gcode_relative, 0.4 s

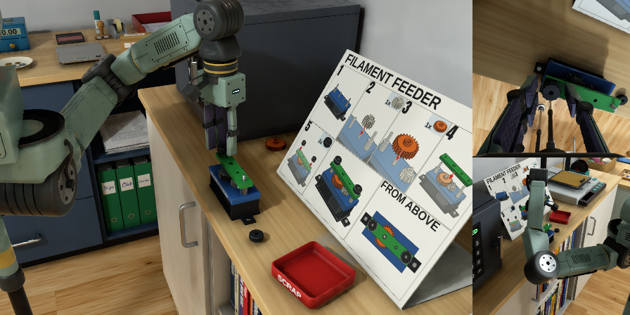R 577 67 965, 1 -3 -100, 39 -92 3, 38. Base. Camera 343 -724 1405, 27 82 -50, 95 -31 0

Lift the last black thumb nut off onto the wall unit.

G91 G1 X0.0 Y0.0 Z0.0 A0.0 B0.0 C0.0 S0.0
